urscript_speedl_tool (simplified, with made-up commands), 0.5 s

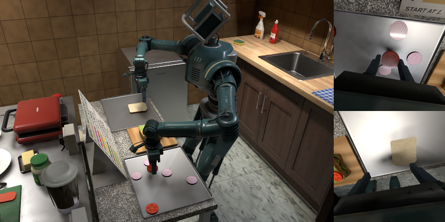R -150 783 1458, 0 100 0, -34 0 94, 110. L -62 863 932, 0 100 0, -22 0 98, 47. Base. Camera 915, 0 52 85, 100 0 0

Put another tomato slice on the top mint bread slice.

right: speedl(in_tool([0.000, 0.000, 0.000, 0.00, 0.00, 0.00]), a=5)
right: rq_move(0)
left: speedl(in_tool([0.003, 0.221, -0.049, -0.01, 0.00, 0.48]), a=5)
left: rq_move(146)
set_base([0.000, 0.000, 0.000])
